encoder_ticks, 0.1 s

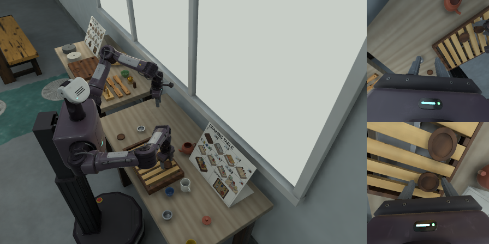R joints 96 9 -112 85 -69 7 30, 476 -2 72, 0 0 -100, 69 72 0, 70. L joints 148 46 -137 104 -81 35 -62, 465 296 313, 0 0 -100, -28 -96 0, 37. Torso joints 731. Base. Camera 436 -1082 1440, 10 72 -69, 99 -14 -1
3138,2152,773,3021,1263,2130,2391,70,3730,2570,485,3228,1122,2448,1341,37,731,0,0,2048

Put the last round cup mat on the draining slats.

3164,2147,786,3082,1252,2134,2488,69,3732,2570,485,3229,1121,2449,1340,37,730,0,0,2048
